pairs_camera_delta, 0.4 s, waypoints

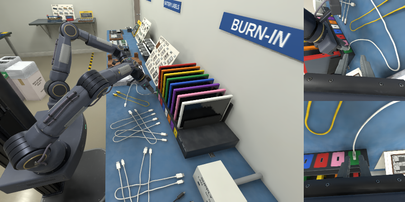R 2 -75 947, 55 55 63, -24 -62 75, 20. L -118 -178 988, 56 82 -8, -41 37 84, 28. Base. Camera 607, 1 -77 -64

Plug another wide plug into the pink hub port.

R: position x=-24 y=+23 z=-62 rotation rx=+1.3 ry=-0.1 rz=+0.2 | L: position x=-2 y=+5 z=-6 rotation rx=+1.4 ry=-2.3 rz=-0.1
